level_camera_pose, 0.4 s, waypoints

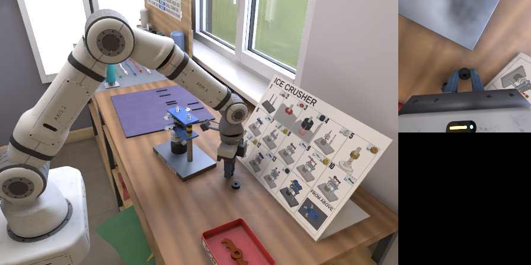R 94 627 747, 1 100 0, 40 -1 91, 25. Camera 643, 0 54 84, 100 0 0
R524657437501600500540499591025

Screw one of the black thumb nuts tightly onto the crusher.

R513619441501600500502500600000
